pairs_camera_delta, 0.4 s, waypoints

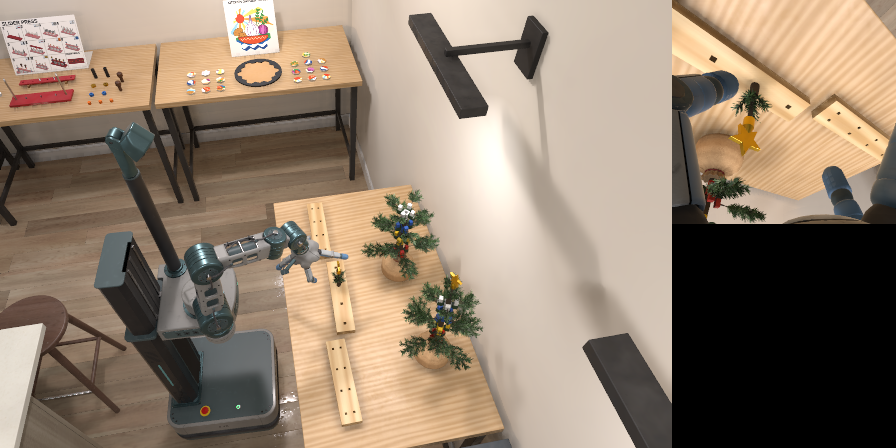R -85 145 1759, 20 42 89, -9 -89 44, 109, tips 0 -62 157, 124 0 138, 0 67 158, -125 0 138. Base. Camera 1665, -1 -63 -77

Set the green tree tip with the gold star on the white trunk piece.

position x=+40 y=+17 z=+6 rotation rx=+1.6 ry=-3.9 rz=-33.0 grip=-35 thumb thumb_x=+0 thumb_y=+19 thumb_z=+0 index index_x=+0 index_y=+0 index_z=+1 middle middle_x=+0 middle_y=-19 middle_z=+0 ring ring_x=+1 ring_y=+0 ring_z=+0 | base forward=+0 left=+0 turn_left=+0.0
